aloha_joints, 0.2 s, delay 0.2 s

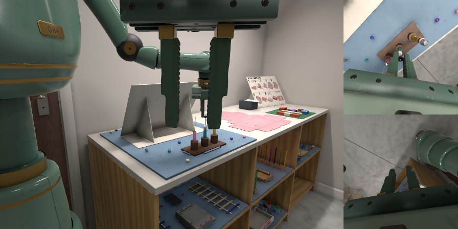R joints 23 6 -19 99 119 165 33, 417 -168 1102, 0 0 -100, -100 -8 0, 26. L joints 21 17 17 61 32 -99 94, 420 480 954, 1 14 -99, 100 -8 0, 13. Torso joints 596. Base. Camera 430 -345 1142, -18 96 -23, 98 18 0
[0.374, 0.290, 0.288, 1.058, 0.556, -1.721, 1.641, 0.11, 0.400, 0.105, -0.337, 1.730, 2.084, 2.873, 0.585, 0.23, 0.596, 0.000, 0.000, 0.000]

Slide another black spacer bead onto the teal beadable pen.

[0.379, 0.294, 0.273, 1.014, 0.541, -1.669, 1.627, 0.09, 0.400, 0.106, -0.338, 1.730, 2.083, 2.873, 0.585, 0.23, 0.596, 0.000, 0.000, 0.000]
